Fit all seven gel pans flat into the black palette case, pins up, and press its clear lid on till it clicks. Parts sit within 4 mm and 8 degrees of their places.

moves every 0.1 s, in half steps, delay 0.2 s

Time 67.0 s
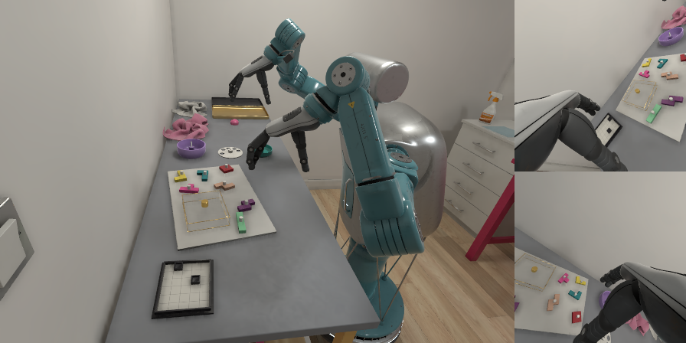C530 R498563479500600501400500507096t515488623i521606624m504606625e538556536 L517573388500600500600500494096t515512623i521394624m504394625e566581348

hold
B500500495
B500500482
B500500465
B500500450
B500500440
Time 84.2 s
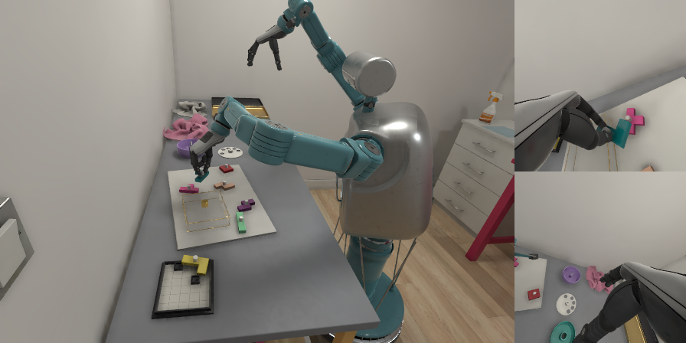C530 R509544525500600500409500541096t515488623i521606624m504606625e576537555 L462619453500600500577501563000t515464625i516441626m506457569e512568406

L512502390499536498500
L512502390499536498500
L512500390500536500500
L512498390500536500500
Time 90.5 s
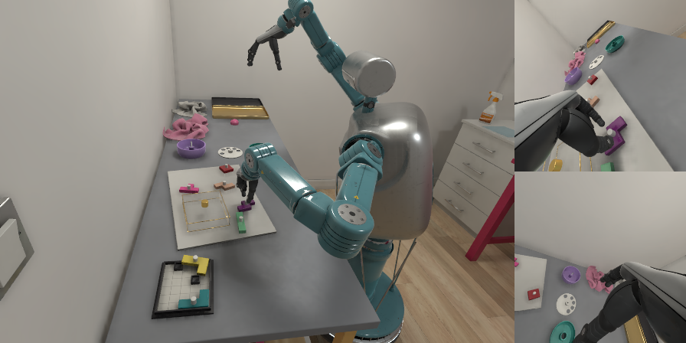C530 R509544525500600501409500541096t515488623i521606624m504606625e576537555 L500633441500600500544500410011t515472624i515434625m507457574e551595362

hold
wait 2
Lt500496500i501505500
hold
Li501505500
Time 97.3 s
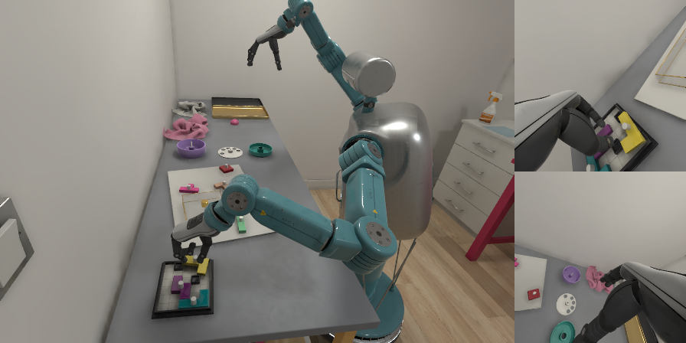C530 R509544525500600501409500541096t515488623i521606624m504606625e576537555 L472628371498600499600502503011t515472624i515435626m507457571e564602359

L550498600502532499500e512506499
L550500600503532498500e501506502
L550502600503534498500e498504501
L550504597500532497500e491496501
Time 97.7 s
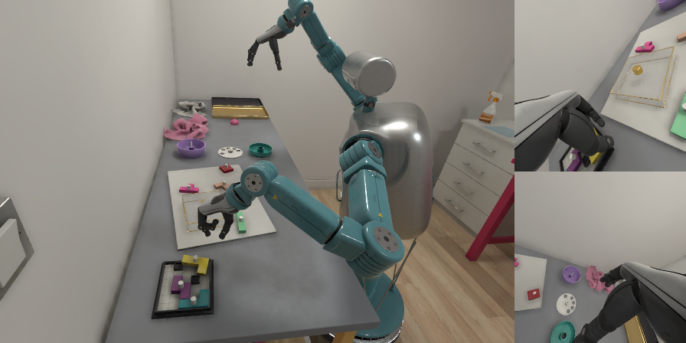C530 R509544525500600501409500541096t515488623i521606624m504606625e576537555 L482628392498600499598501479011t515472624i515434626m506457574e568605359

L545502586502526499500e491496501
L538506569502520499500
L524522544502512499500
L515540521
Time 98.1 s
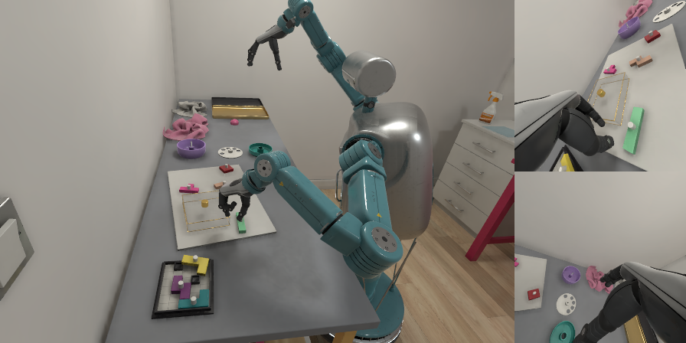C530 R509544525500600501409500541096t515488623i521606624m504606625e576537555 L493628413499600500591501458011t515472624i515434626m506457574e567605359

L509540509
L504530502
L501516502
hold
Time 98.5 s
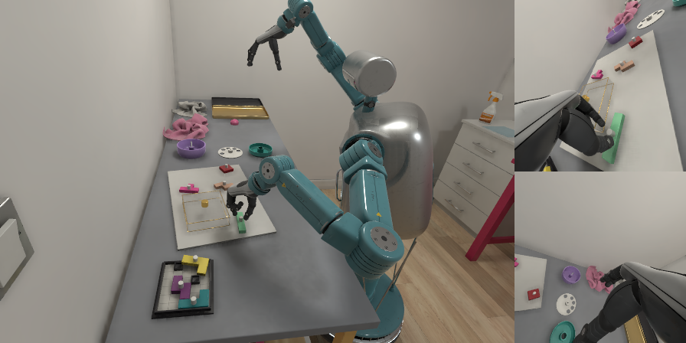C530 R509544525500600500409500541096t515488623i521606624m504606625e576537555 L496634419500600500589500454011t515472624i515434626m506457574e568605359

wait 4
L499500498
hold
hold
L498500501
hold
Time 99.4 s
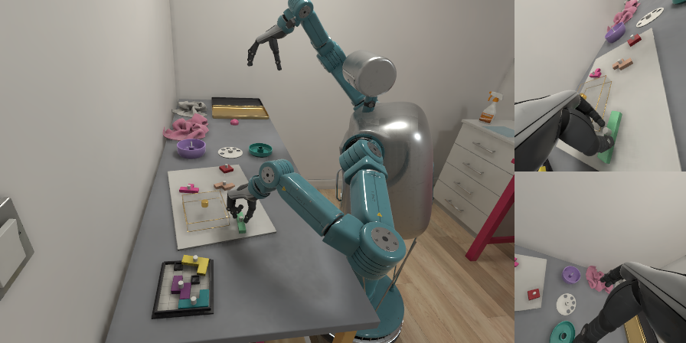C530 R509544525500600501409500541096t515488623i521606624m504606625e576537555 L496636419500600500589501454011t515472624i515434626m506457574e569605359

L500500500t500497500i500505500
Lt500495500i501507500
Lt500495500
Lt500495500i501507500
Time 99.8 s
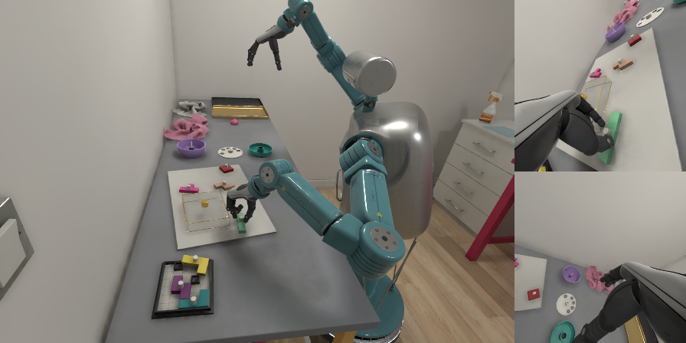C530 R509544525500600500409500541096t515488623i521606624m504606625e576537555 L496636419500600500589501454009t515470624i515436626m506457574e569605359

Lt500495500i501507500
Lt500495500i501507500
Lt500497499i500505498m500500499
Lt500496498i500505497m500500497
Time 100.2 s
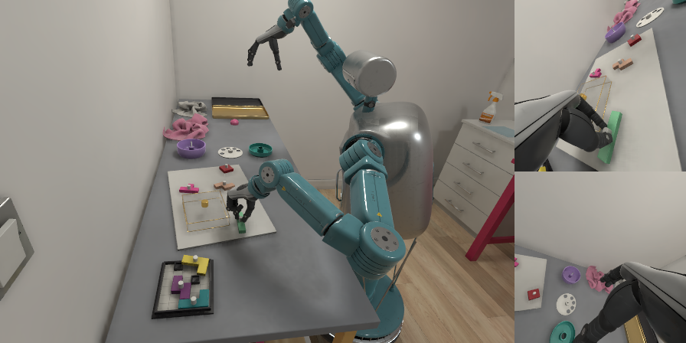C530 R509544525500600500409500541096t515488623i521606624m504606625e576537555 L496636419500600500589501454001t515466625i516442627m506457574e569605359

L500500500
L500494500m501500497
L500486500m501500497e496504501
L500474500e491502501
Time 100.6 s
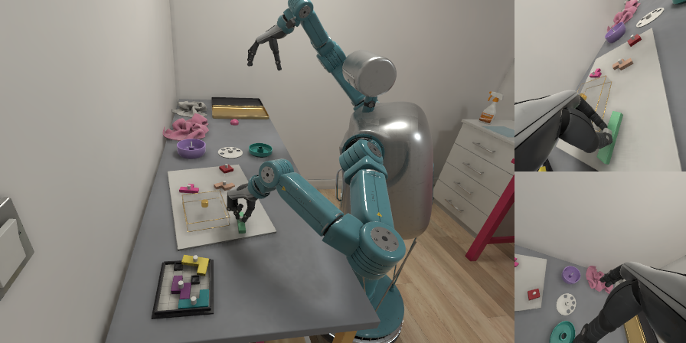C530 R509544525500600501409500541096t515488623i521606624m504606625e576537555 L496636419500600500589500454001t515467624i516444626m506457572e569605359

L500468500e491502501
L502478499e494500502
L502492499e499494498
Le499498498
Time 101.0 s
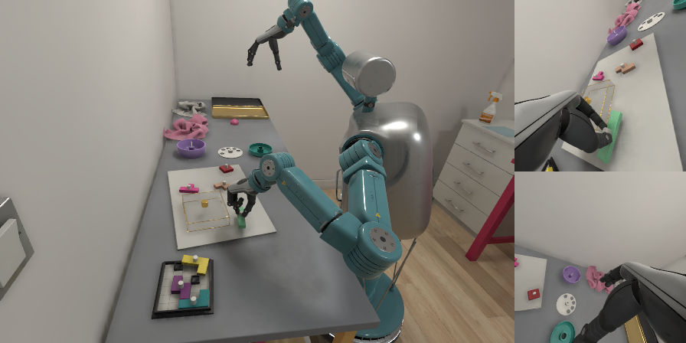C530 R509543525500600501409500541096t515488623i521606624m504606625e576537555 L496631419499600501589501453001t515466624i516443625m507457569e567605359

hold
hold
hold
hold
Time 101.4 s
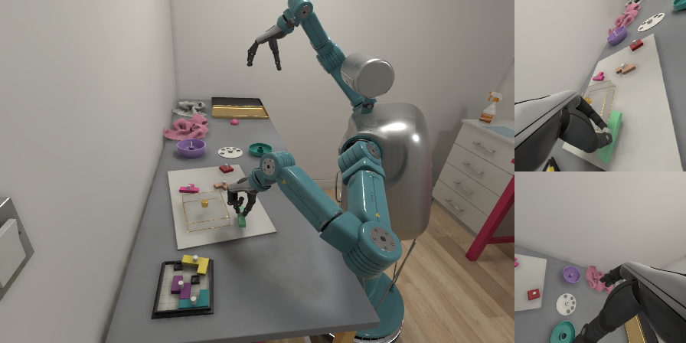C530 R509544525500600500409500541096t515488623i521606624m504606625e576537555 L496631419500600500589500454001t515466624i516443625m507457569e567605359

L490482490
L480462475
L463462453500500503500
L448474431499500506500
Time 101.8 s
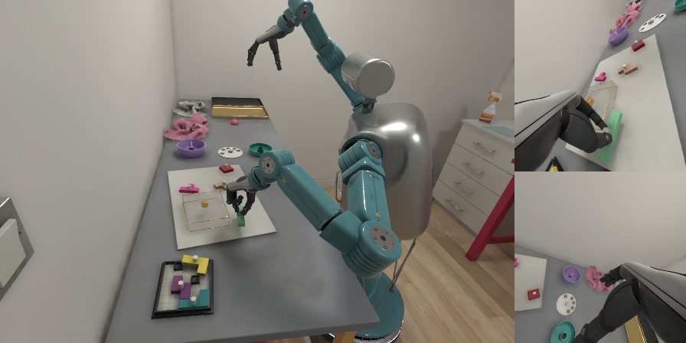C530 R509544525500600501409500541096t515488623i521606624m504606625e576537555 L495628417500600500589501454001t515466624i516443625m507457569e566604359

L439486418499500506500e492502503
L436494418499500506500e490500503
L437498420499500506500e487494502
L436502418497500507500e478488504
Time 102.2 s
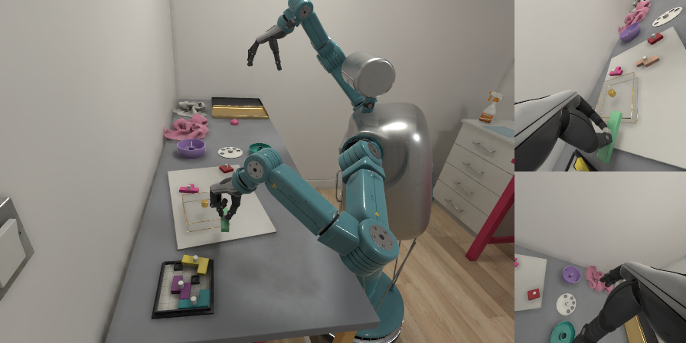C530 R509544525500600501409500541096t515488623i521606624m504606625e576537555 L484623402496600500588503453001t515466624i516443625m507457569e565604359

L436500418e474484504
L439502418499500506500e472484505
L440502417497500507500
L441500419497500507500
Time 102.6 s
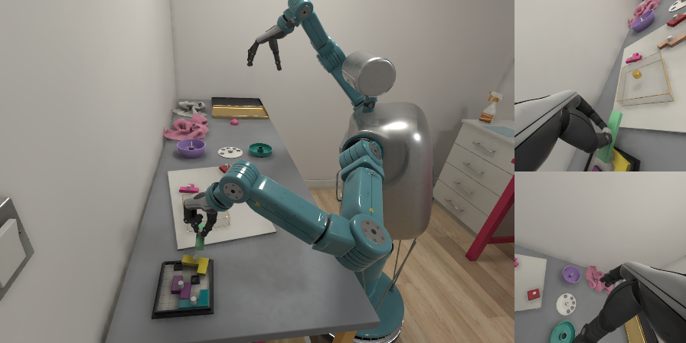C530 R509544525500600500409500541096t515488623i521606624m504606625e576537555 L470623385493600500588506453001t515466624i516443625m507457569e560601360

L449502429
L456506443498500504500
L471526467
L488544487
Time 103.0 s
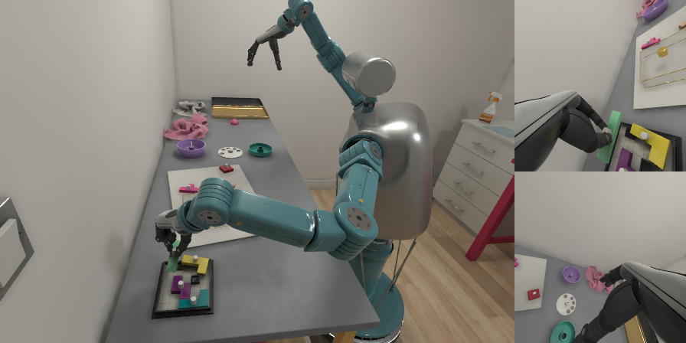C530 R509544525500600501409500541096t515488623i521606624m504606625e576537555 L459623368490599500588509453001t515466624i516443625m507457569e553595362

L498544497
L500532500
L500518500
L500506500
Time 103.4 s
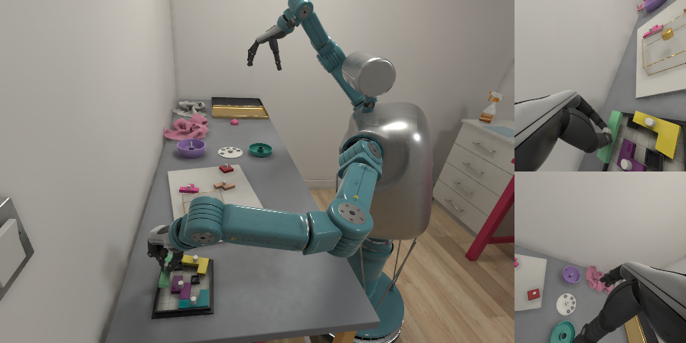C530 R509544525500600501409500541096t515488623i521606624m504606625e576537555 L456631365489599499588509453001t515466624i516443625m507457569e551594362

hold
hold
L500502500500498500500
L498506501499496498500
L498510501
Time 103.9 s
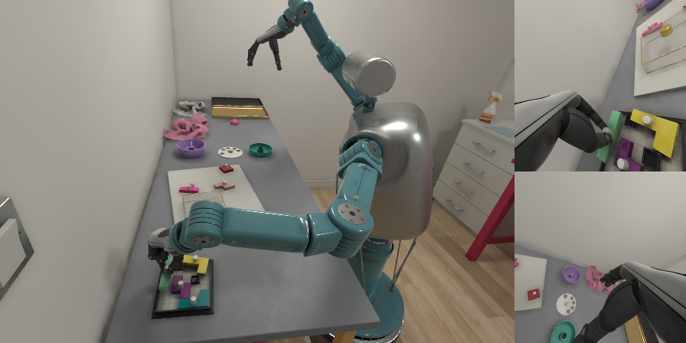C530 R509544525500600501409500541096t515488623i521606624m504606625e576537555 L456633365489599499588509453001t515466624i516443625m507457569e551594362

L498510501
L503508500
L506506501
L503506500500500497500
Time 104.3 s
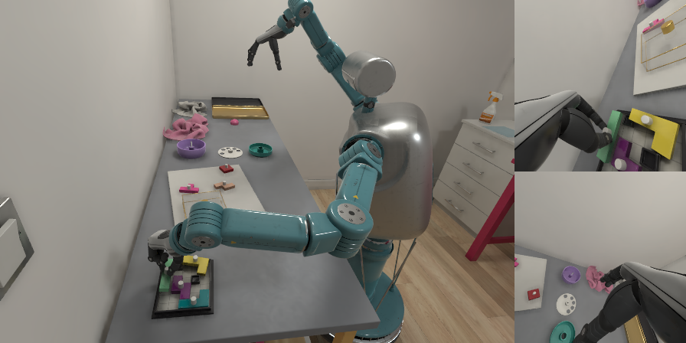C530 R509544525500600501409500541096t515488623i521606624m504606625e576537555 L456634365490599498588508454001t515466624i516443625m507457569e551594362

L497506500503500493500
L493508500503500488500
L491508501502500486500
L494506502501500487500t502496499i501503499m500499499
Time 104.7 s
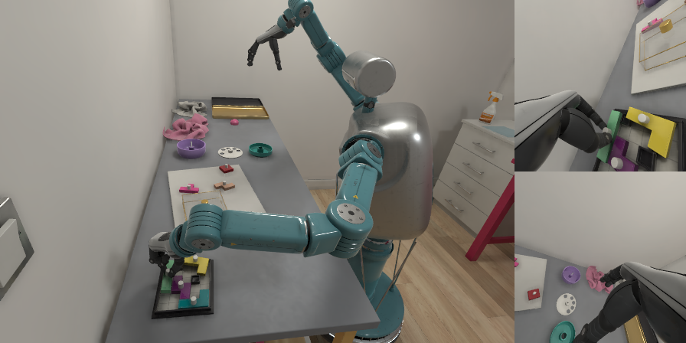C530 R509544525500600501409500541096t515488623i521606624m504606625e576537555 L456636365492600499589507454001t515466624i516443625m507457569e550594362

L494504502500500490500
hold
hold
hold
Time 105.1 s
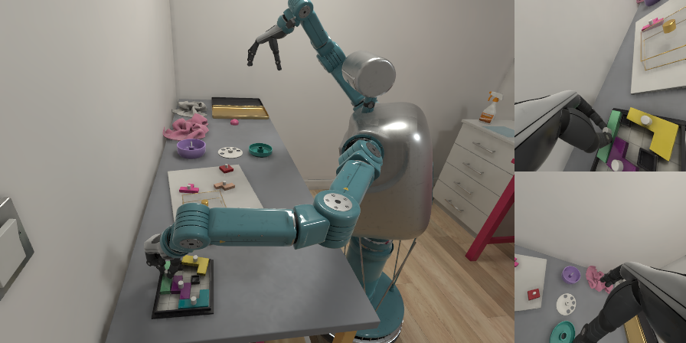C530 R509544525500600501409500541096t515488623i521606624m504606625e576537555 L455637366501600500589499454001t516466624i516443625m507456568e544590365

Lt500497499i500503499
L500498500t500499500i500501500
Lt500501500i500499500
L500494500t500502500i500499500
L500478500t500502500i500498500
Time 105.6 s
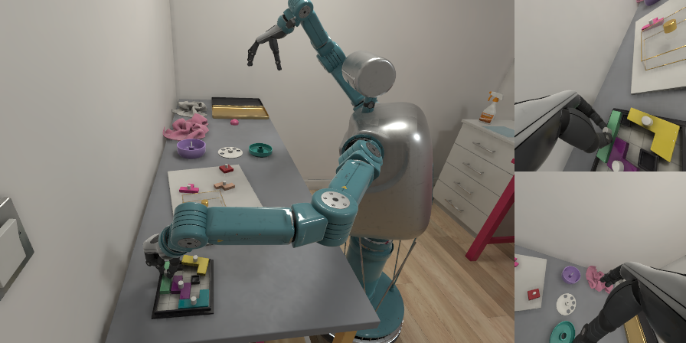C530 R509544525500600501409500541096t515488623i521606624m504606625e576537555 L455637366502600500589499454002t516466624i516442626m507456568e544590365

L505460504500496500500t500503500i500497500
L524454517500484500500t500505500i499493500m500500502
L545458529501474502500t500503500m500501503
L560474538500470503500m500501504e567556476
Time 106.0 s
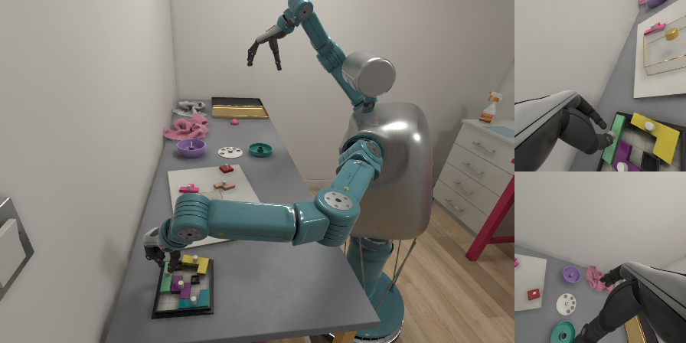C530 R509544525500600500409500541096t515488623i521606624m504606625e576537555 L456631367502600500590499456006t515469624i516440626m507456568e544590365

L562496542500470503500m499501503e562558483
L546522533501478502500m499500502
L527538520502488499500m499500502
L511538509
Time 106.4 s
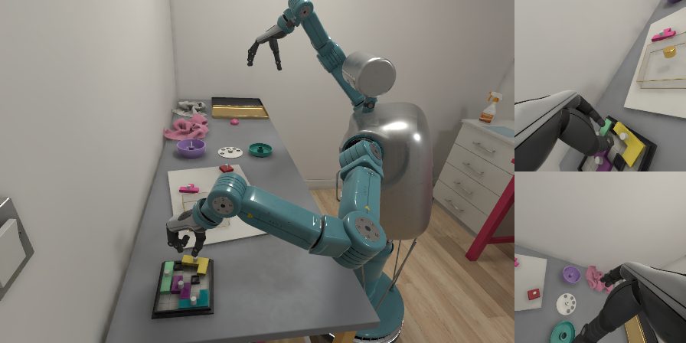C530 R509544525500600500409500541096t515488623i521606624m504606625e576537555 L468628374499600500597501477011t515472624i515435626m506457572e558600360

L505528504m500500501
L503516500
L500506500
hold
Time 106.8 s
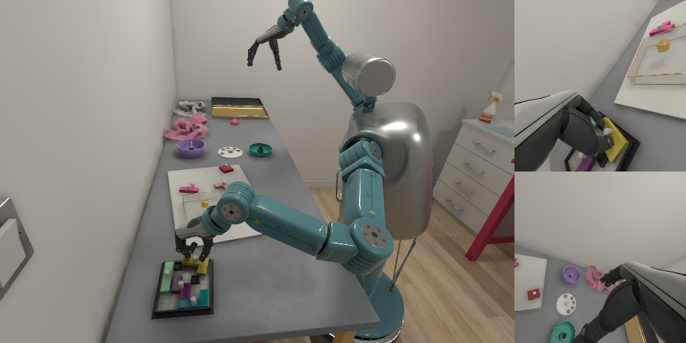C530 R509544525500600501409500541096t515488623i521606624m504606625e576537555 L470635376500600500598500480011t515472624i515435626m506457574e562603360

hold
Lt500497500i500503500
Lt500495500i500505500
Li500506500
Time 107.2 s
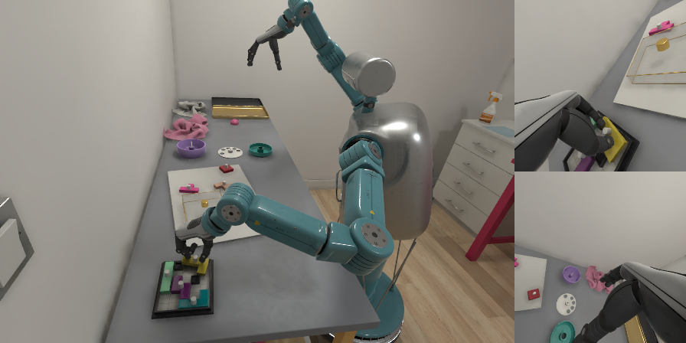C530 R509544525500600501409500541096t515488623i521606624m504606625e576537555 L470635376500600500598500480011t515472624i515435626m506457574e563603360

Lt500496500i501506500
Lt500496500i501506500
Lt500496500i501506500
L500498500t500499499i500503499
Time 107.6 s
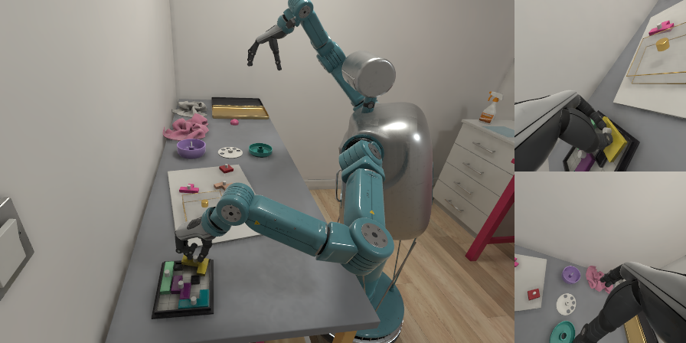C530 R509544525500600500409500541096t515488623i521606624m504606625e576537555 L470635376500600500598500480003t515467624i516441626m506457574e562603360

L500494500t500497499i500505498m500500498
L500486500t500496498m500500497
L500472500t500493499i501506499
L500466500i501505499m500500497
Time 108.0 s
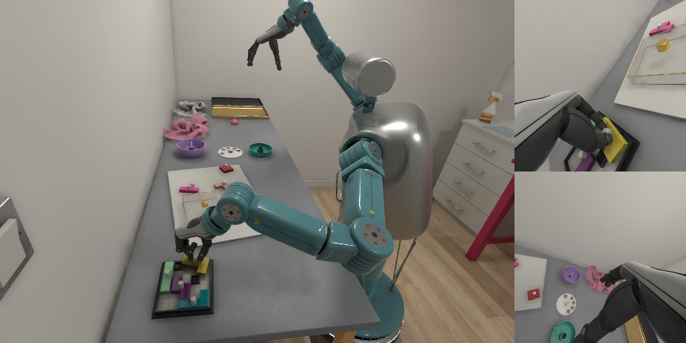C530 R509544525500600501409500541096t515488623i521606624m504606625e576537555 L470634376500600500598500480002t515467624i516443626m506457573e562603360

L500476500
hold
hold
Li501506498m500500498
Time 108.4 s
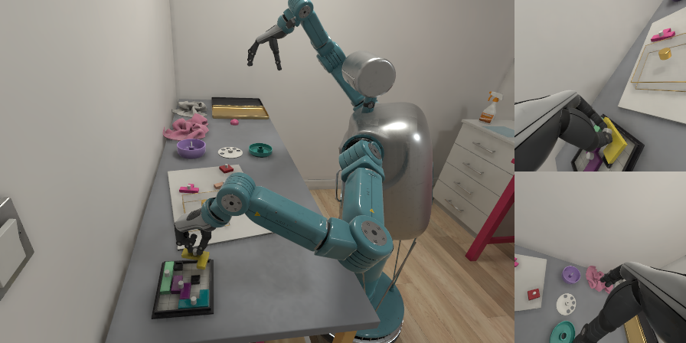C530 R509544525500600500409500541096t515488623i521606624m504606625e576537555 L470629376500600501598500480001t515466625i516443626m506457570e561602360

L500498500498498501500
L500488497498486504500
L502482496497472507500e507508500
L504496495496466508500e510514500
L504516492495468506500
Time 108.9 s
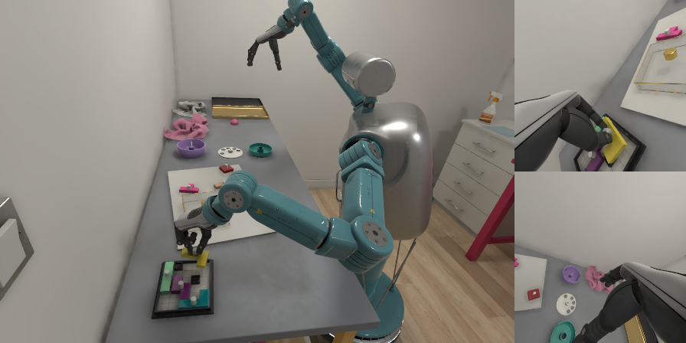C530 R509544525500600501409500541096t515488623i521606624m504606625e576537555 L470627376498600499599502487001t515466625i516443626m506456568e562602360

L501530494497480502500
L499530498
L500520500
hold
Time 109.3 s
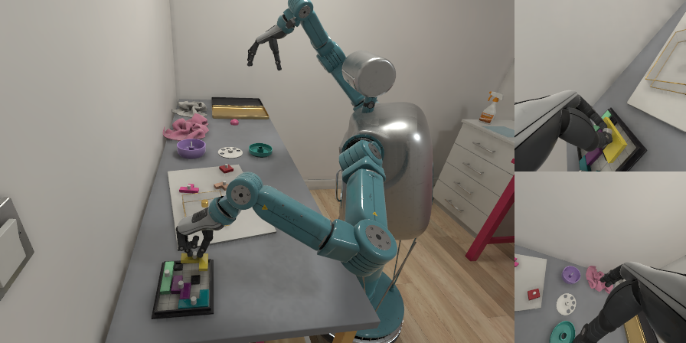C530 R509544525500600500409500541096t515488623i521606624m504606625e576537555 L471631374495600496600505505001t515466625i516443626m506456568e564604359

hold
hold
L501502502500498500500
L501506502500496500500
L500510500t501495498
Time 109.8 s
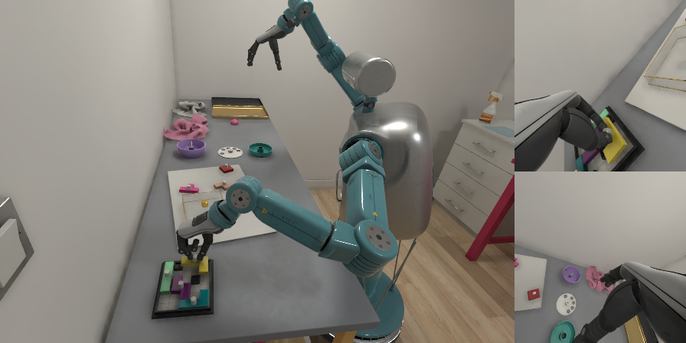C530 R509544525500600501409500541096t515488623i521606624m504606625e576537555 L471632375495600496600505505001t515466625i516443626m506456568e565604359

L500510500
L503508500
L506508501
L504508502498500497500
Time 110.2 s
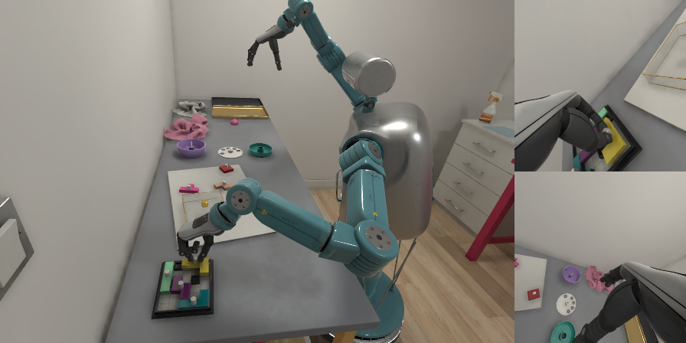C530 R509544525500600501409500541096t515488623i521606624m504606625e576537555 L471634375495600496600505507001t515466624i516443626m506456568e565604359

L500510503494500495500
L495510504490500493500
L495508506489498491500
L496504508490498493500
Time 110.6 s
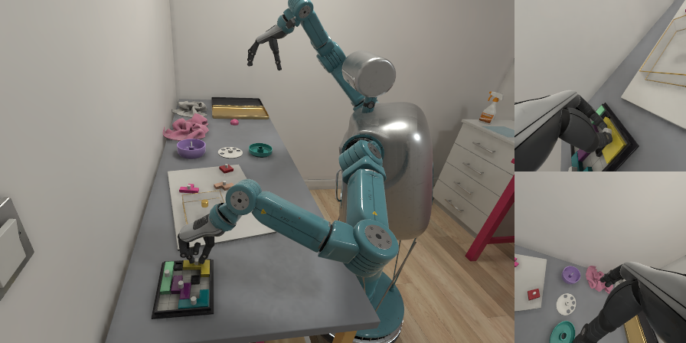C530 R509544525500600501409500541096t515488623i521606624m504606625e576537555 L471636375498600493600503507001t515466624i516443626m506456568e565604359

L497504507494500495500
hold
L500502500499500498500
hold
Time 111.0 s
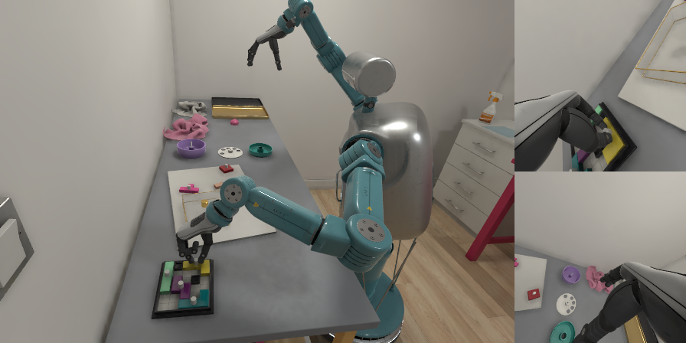C530 R509544525500600501409500541096t515488623i521606624m504606625e576537555 L471637376503599487600498507001t515466624i516443626m506456568e561601360

hold
Lt501497499i500503499
L500500500t500501500i500501500
Li500499500
L500498500t500502500i500498500
L500494500t500502500i500498500
L500490500t500503500i500497500
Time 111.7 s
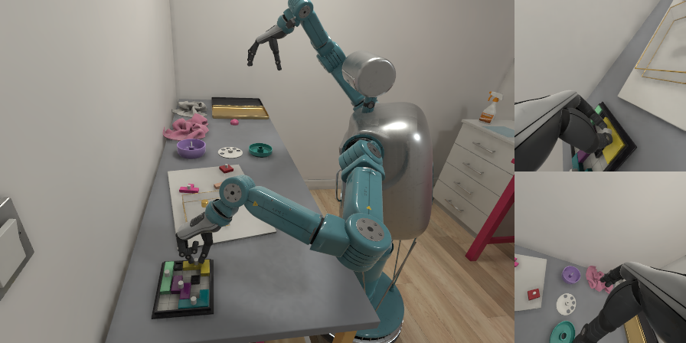C530 R509544525500600500409500541096t515488623i521606624m504606625e576537555 L471637376503599486600498507003t515467624i516442626m506456568e561601360

L500476503t500505500i499492499m500500502
L501460509t500503500i499494499
L504454536501502502500m500500502e484494504
L506456567503504500500m500500502e473488507
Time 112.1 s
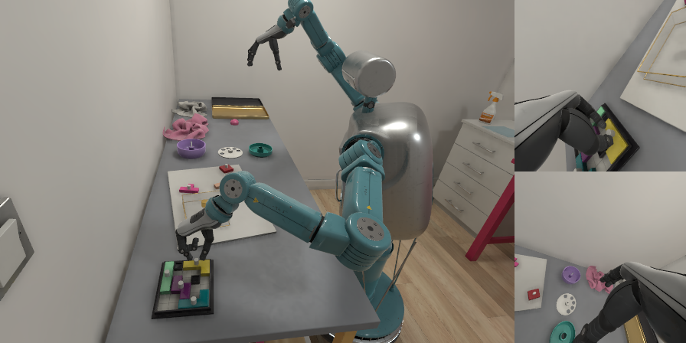C530 R509544525500600501409500541096t515488623i521606624m504606625e576537555 L471633376503599486600498507009t515471624i516437626m506457569e560600360

L509470587504504499500m500500502e471484508
L510486599504504499500m500500502
L510496606506504501500m500500502
L511502608506504501500m500500502
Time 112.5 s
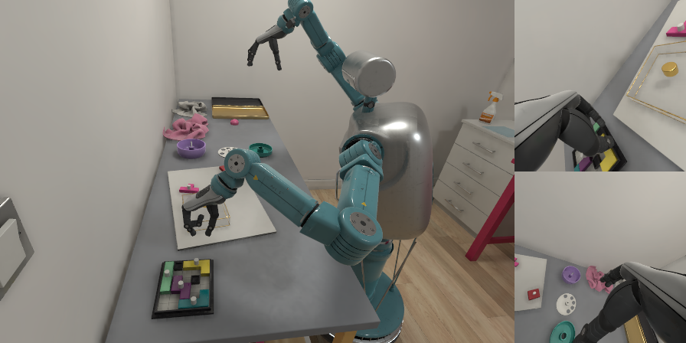C530 R509544525500600501409500541096t515488623i521606624m504606625e576537555 L472625392502599489600498505011t515472624i515435625m506457571e556598361

L508502607506506501500m500500502
L507500606506506501500
L509502605506504501500
L509502602506504501500
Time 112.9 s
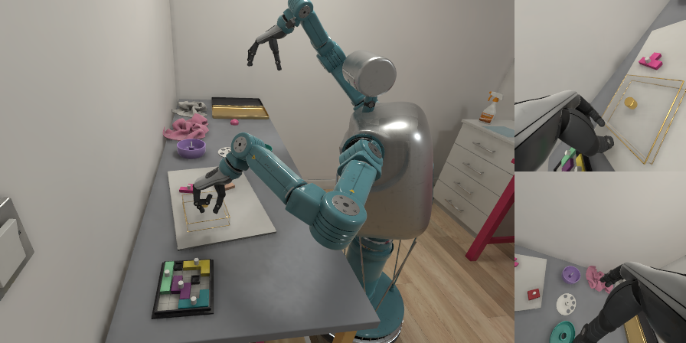C530 R509544525500600501409500541096t515488623i521606624m504606625e576537555 L474625415501600492600499501011t515472624i515434625m506457573e547590364

L509500602507506500500
L509498602507506500500
Re502500499 L509498605506506501500e443456558
L509496605506504501500e445454564
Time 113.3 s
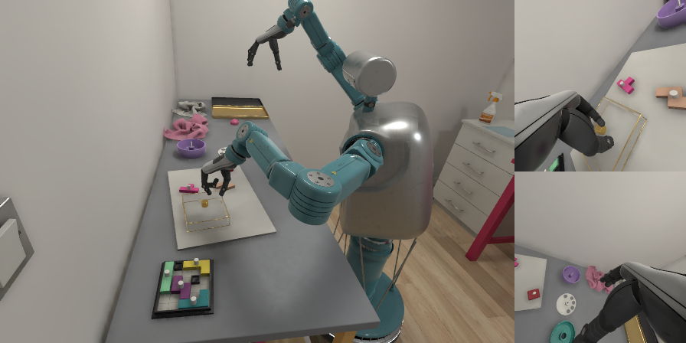C530 R509544525500600501409500541096t515488623i521606624m504606625e576537555 L476626437500600496600499498011t515472624i515435625m506457574e535582372

L510494599506504501500e450460568
L508498590506504501500
L507508571
L506520550
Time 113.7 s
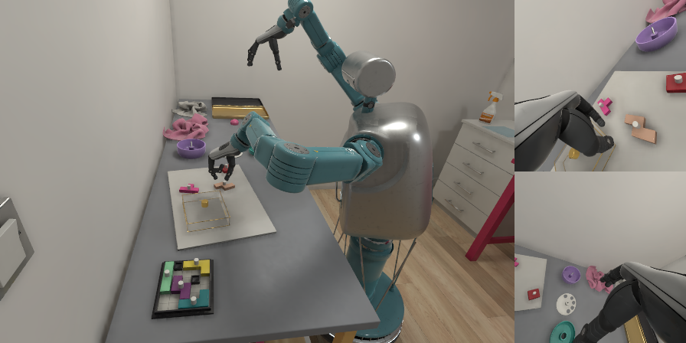C530 R509544525500600501409500541096t515488623i521606624m504606625e576537555 L478625459500600499600500495011t515472624i515435625m506457574e523573385

L503536525
L500550507
L502546499
L500532497
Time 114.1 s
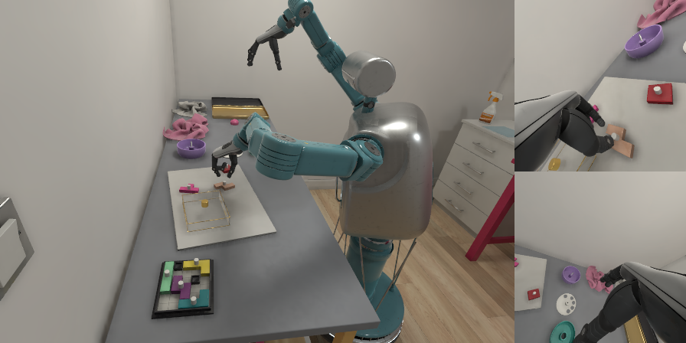C530 R509544525500600501409500541096t515488623i521606624m504606625e576537555 L478631468499600500600501494011t515472624i515435625m506457574e517571395

L500516497500502500500
hold
hold
L500500500
